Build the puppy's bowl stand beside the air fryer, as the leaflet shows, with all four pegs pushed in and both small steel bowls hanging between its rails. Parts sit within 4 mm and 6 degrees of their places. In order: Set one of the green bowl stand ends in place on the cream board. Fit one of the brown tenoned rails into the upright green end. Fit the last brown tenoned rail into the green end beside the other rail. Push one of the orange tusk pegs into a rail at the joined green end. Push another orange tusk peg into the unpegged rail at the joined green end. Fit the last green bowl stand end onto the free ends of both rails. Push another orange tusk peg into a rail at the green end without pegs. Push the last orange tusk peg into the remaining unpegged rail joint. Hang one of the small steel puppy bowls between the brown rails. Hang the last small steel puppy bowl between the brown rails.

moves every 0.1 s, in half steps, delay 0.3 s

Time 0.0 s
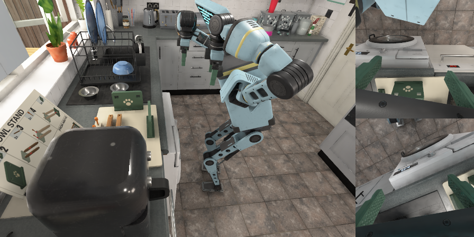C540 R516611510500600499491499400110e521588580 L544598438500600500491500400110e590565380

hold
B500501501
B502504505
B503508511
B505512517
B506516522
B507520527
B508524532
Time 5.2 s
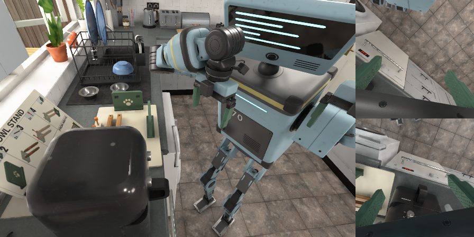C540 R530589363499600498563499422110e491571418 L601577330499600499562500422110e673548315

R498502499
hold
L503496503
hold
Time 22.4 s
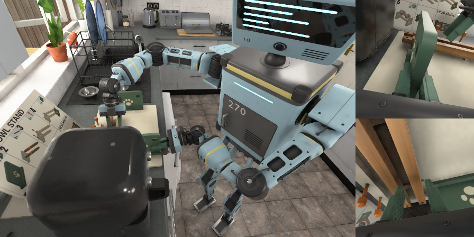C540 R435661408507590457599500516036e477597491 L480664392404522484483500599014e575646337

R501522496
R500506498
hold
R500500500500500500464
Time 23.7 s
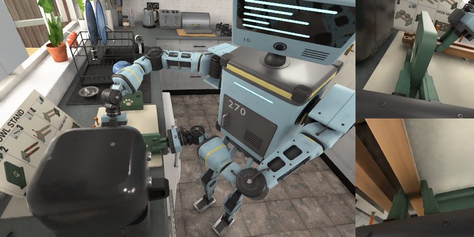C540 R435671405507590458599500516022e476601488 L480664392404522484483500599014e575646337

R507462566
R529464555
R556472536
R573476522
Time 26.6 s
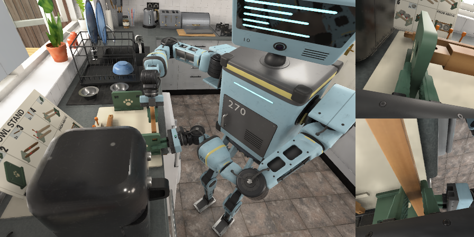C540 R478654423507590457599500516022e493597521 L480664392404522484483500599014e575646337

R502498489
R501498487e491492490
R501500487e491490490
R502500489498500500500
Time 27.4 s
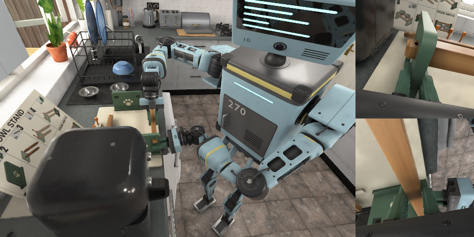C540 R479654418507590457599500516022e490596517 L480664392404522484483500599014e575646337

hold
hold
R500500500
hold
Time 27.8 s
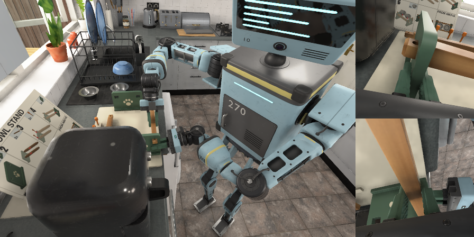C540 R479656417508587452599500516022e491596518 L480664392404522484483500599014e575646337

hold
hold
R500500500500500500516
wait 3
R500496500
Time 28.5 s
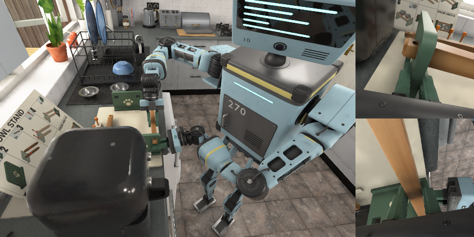C540 R479656416508587452599500516031e491596518 L480664392404522484483500599014e575646337

R500472498
R495448497500500500496
R472450494
R444468490
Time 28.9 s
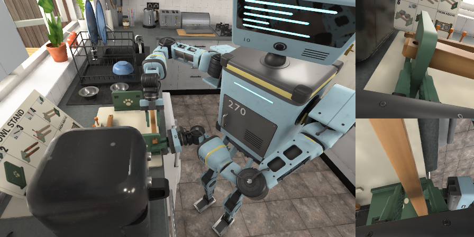C540 R479655416508587452599499516038e491596518 L480664392404522484483500599014e575646337

R419494488502500500500
R402514486504500501500
R396526485504500501500
R395526483504500501500
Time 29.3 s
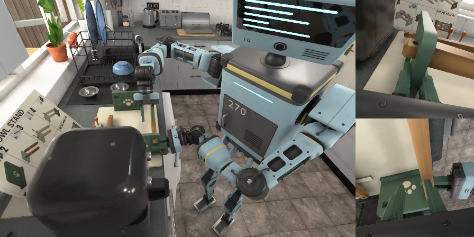C540 R471646415508587452599500516034e490595516 L480664392404522484483500599014e575646337

R398524485e470496441
R398524485502502501500
R398524485505502503500
R404524485
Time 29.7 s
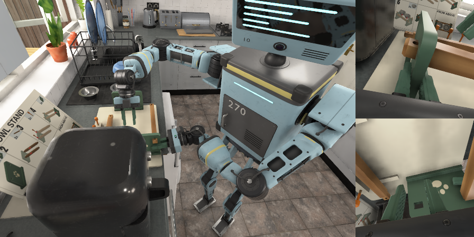C540 R449651412509589455599499516034e483595505 L480664392404522484483500599014e575646337

R421518488502500501500
R442514491
R470508495
hold
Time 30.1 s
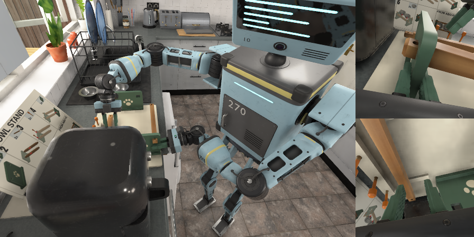C540 R428655408508590457599499516034e477596490 L480664392404522484483500599014e575646337

R498500500
hold
R500504498
R502522491
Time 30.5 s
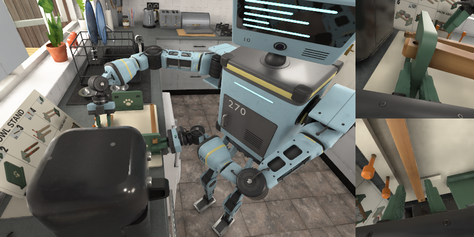C540 R423657407508590457599499516034e475597483 L480664392404522484483500599014e575646337

R505540485
R504548483
R503546485
R501542487
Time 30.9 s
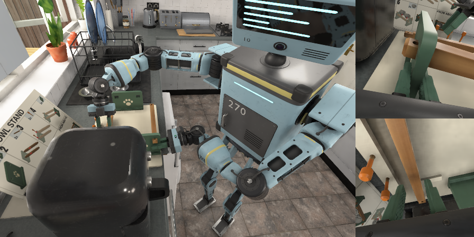C540 R423660406508590457599499516034e475598482 L480664392404522484483500599014e575646337

R500536492
R501524494
hold
hold
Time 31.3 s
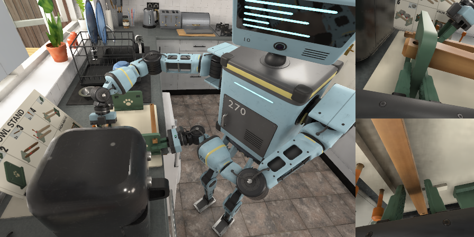C540 R424669403508590457599499516034e474602479 L480664392404522484483500599014e575646337

R500500502500500502466
hold
hold
hold
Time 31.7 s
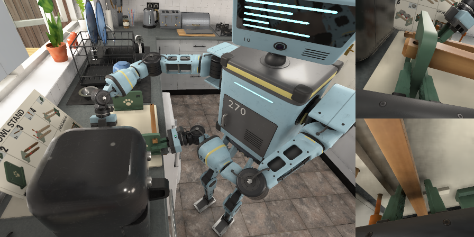C540 R424671403507590457599500516033e474604478 L480664392404522484483500599014e575646337

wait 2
R497480507
R496462519
R494456543
R492462563
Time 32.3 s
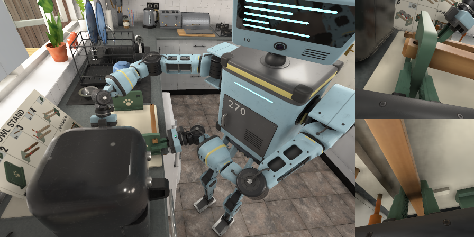C540 R424671403507590457599500516022e474603478 L480664392404522484483500599014e575646337

R506462568500500498500
R524460558
R550464540
R571470520
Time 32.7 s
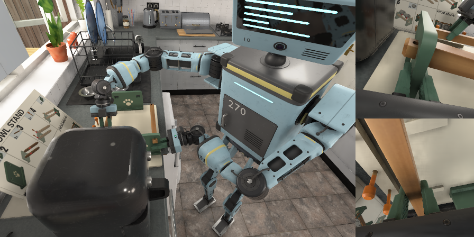C540 R422662413506590457599500516022e475600486 L480664392404522484483500599014e575646337

R581478512500500498500
R578486510e527490553
R566492511e522492542
R553498508
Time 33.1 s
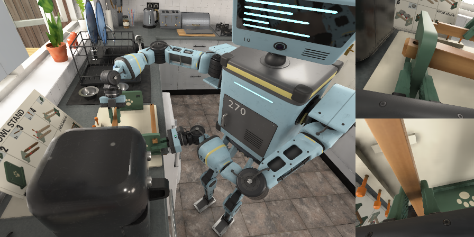C540 R434655421507590457599500515022e480597500 L480664392404522484483500599014e575646337

R531500503
R510498500
hold
hold
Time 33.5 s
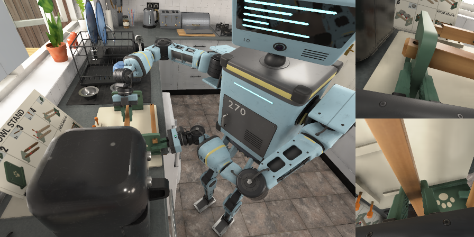C540 R448654423507590457599499515022e485595510 L480664392404522484483500599014e575646337

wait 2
R500500498
R501500494
R502500489
R504500489
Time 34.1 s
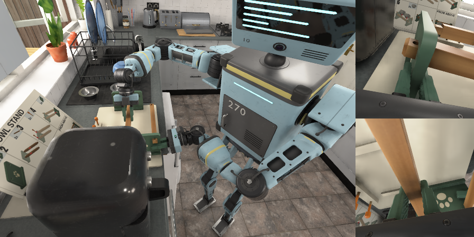C540 R448654423507590457599499515022e486595511 L480664392404522484483500599014e575646337

R504500489
R502500489
R502500489
R502500489
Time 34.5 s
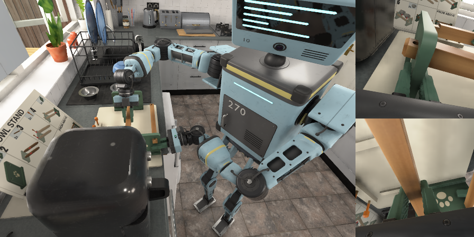C540 R449654420507590457599499516022e485595509 L480664392404522484483500599014e575646337

R501500487
R501500487
R502500489
R502500489
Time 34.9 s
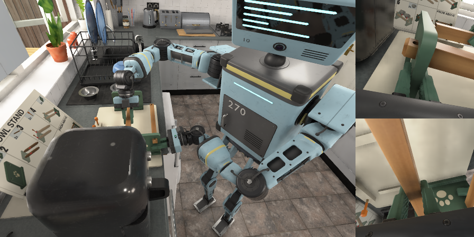C540 R449654418507590457599499515022e484595508 L480664392404522484483500599014e575646337

R502500489
R501498487
R501498487
R504500489
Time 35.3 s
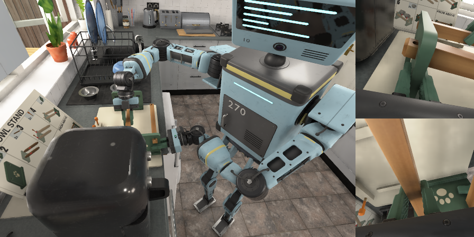C540 R449654416507590457599499515022e483595506 L480664392404522484483500599014e575646337

R504502489498498500500
R502506491494498499500
R502508491489500498500
R501508496491500498500
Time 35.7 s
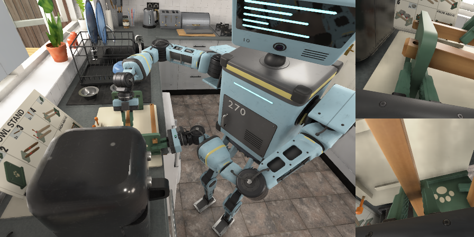C540 R450654413507590457599499516022e482595504 L480664392404522484483500599014e575646337

R501502496
hold
hold
hold
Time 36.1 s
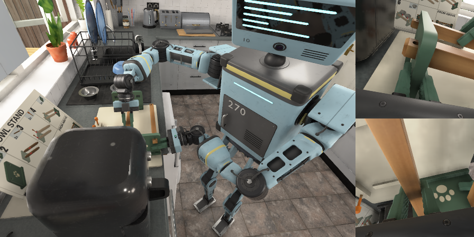C540 R450655412508587451599499516022e483596505 L480664392404522483483500599014e575646337

R501500498498500500516
hold
hold
R500502500
R499490502
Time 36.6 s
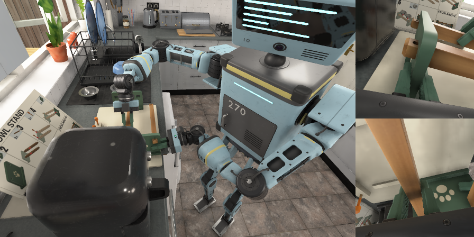C540 R450656412508587451599500516022e483596505 L480664392404522483482500598014e575646338

R498462500
R495446497503496503496
R485450489505486511500
R471468480509470521500
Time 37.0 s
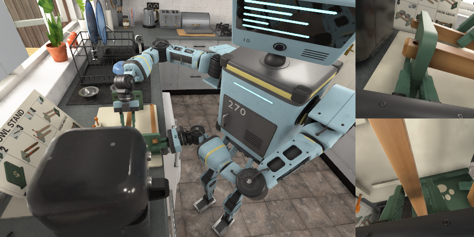C540 R450655411508587451599500516038e483596505 L480664392404522484483501599014e575646337

R456492469514452534500e473482438
R446510461518440543500
R441516458523432544500
R439518461527428543500
